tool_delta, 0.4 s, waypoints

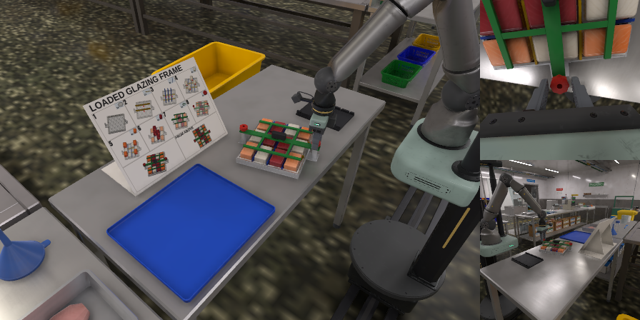R 247 679 880, -1 100 0, 40 0 92, 37. Base. Camera 749, -1 65 76, 100 1 0

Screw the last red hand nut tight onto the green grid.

R500500500500499404500
